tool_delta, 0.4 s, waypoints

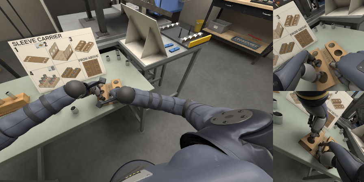R -118 526 348, -8 100 1, -45 -5 89, 0, tips 33 78 95, 29 110 122, 5 41 63, -10 37 59, -22 37 54. L -203 499 385, 23 97 7, 29 0 -96, 6, tips 15 -31 125, 15 -61 126, 6 -43 72, -10 -40 64, -21 -39 58. Base. Camera 534, 0 77 64, 100 0 0

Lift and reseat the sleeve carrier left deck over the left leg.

R498498513504500500500i500498501m501501503r500500499l500500500 L500498501500500500494t503473489i505524490m500500495r500500495l501500497 B500500500
